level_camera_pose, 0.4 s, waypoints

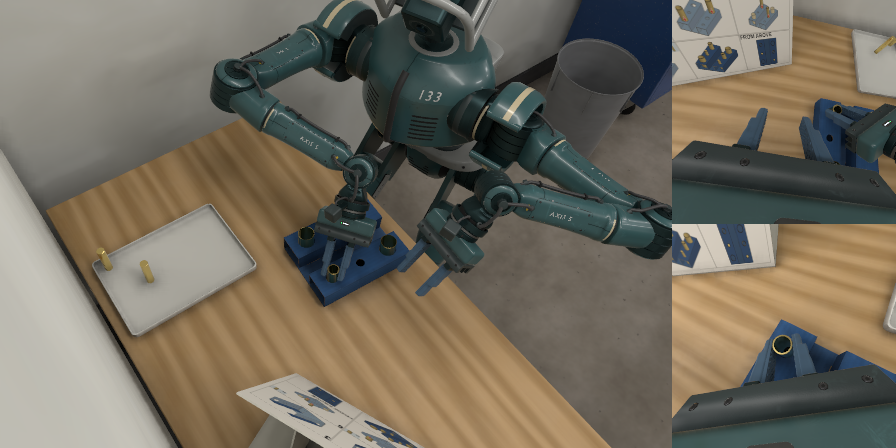R 38 1036 613, -22 74 -64, -95 -2 31, 23. L 177 926 539, -57 74 -36, -53 0 85, 46. Base. Camera 1099, 3 82 58, 100 -4 0
R510759403478574436405498531023 L544731385443574464447500585046 B500500500

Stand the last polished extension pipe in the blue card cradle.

R510759403478574436405498531036
